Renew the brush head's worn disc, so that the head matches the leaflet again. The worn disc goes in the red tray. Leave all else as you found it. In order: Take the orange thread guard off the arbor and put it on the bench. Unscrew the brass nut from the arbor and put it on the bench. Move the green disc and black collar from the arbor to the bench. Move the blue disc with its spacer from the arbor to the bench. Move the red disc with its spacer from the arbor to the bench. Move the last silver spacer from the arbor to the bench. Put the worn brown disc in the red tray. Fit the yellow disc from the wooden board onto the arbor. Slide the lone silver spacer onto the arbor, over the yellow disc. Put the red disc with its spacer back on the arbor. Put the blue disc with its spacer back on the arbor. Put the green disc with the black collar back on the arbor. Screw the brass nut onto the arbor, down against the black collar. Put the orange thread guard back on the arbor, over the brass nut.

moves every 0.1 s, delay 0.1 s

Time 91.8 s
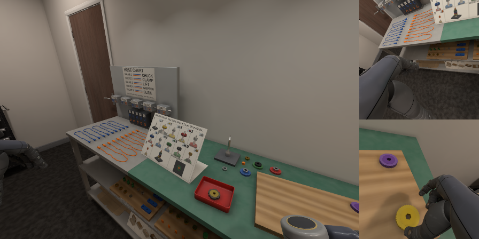C522 R668626317491596525594500533047t515505624i515589625m506543574r490541566l478540559e578600309 L406563322500600500509500400096t515512623i521394624m504394625r487393622l472396602e376574262

hold
hold
R496512499500503500500
R494524499500504500500
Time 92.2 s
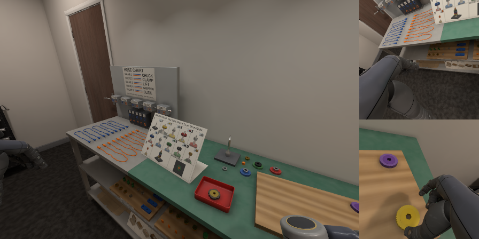C522 R667628318492597525595500532047t515505624i515589625m506543574r490541566l478540559e576602309 L406563322500600500509500400096t515512623i521394624m504394625r487393622l472396602e376574262

R495525499
R498520499500501500500
R500511499
R500503499
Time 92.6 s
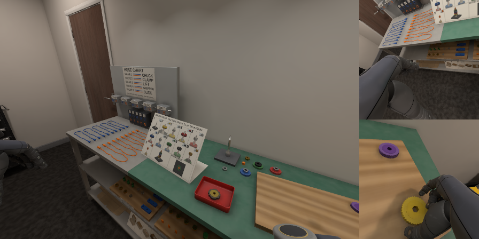C522 R666637318492597525596500529047t515505624i515589625m506543574r490541566l478540559e573607307 L406563321500600500509500400096t515512623i521394624m504394625r487393622l472396602e376574262

hold
Rt500504500i500496500
Rt500512500i500488500
hold
Rt500510500i500490500
